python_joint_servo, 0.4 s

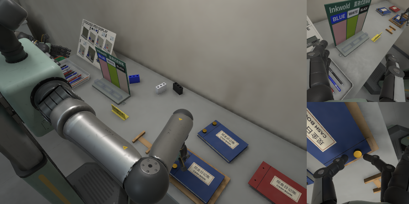R joints 20 92 -39 119 -72 -6 -39, 338 -475 69, -1 1 -100, -91 42 1, 33, tips 0 -32 144, 23 102 130, 0 19 145, -23 102 129. L joints -57 42 80 129 -77 37 144, 300 399 262, 54 -66 -51, -71 -69 13, 126, tips 0 76 145, 23 -74 147, 0 -74 147, -23 -74 147. Torso joints 729. Base. Camera -13 -738 900, 47 52 -71, 72 -70 -4
right.servo_j([0.350, 1.614, -0.679, 2.070, -1.264, -0.112, -0.676])
right.gripper.move(0.033)
right.move_thumb(0.000, -0.032, 0.144)
right.move_index(0.023, 0.102, 0.130)
right.move_middle(0.000, 0.019, 0.145)
right.move_ring(-0.023, 0.102, 0.129)
left.servo_j([-0.989, 0.733, 1.392, 2.257, -1.351, 0.639, 2.513])
left.gripper.move(0.126)
left.move_thumb(0.000, 0.076, 0.145)
left.move_index(0.023, -0.074, 0.147)
left.move_middle(0.000, -0.074, 0.147)
left.move_ring(-0.023, -0.074, 0.147)
torso.move(0.729)
base.move(0.000, 0.000, 0.000)

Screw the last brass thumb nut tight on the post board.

right.servo_j([0.332, 1.589, -0.694, 2.048, -1.241, -0.143, -0.688])
right.gripper.move(0.038)
right.move_thumb(0.000, -0.029, 0.145)
right.move_index(0.023, 0.101, 0.130)
right.move_middle(0.000, 0.027, 0.146)
right.move_ring(-0.023, 0.103, 0.129)
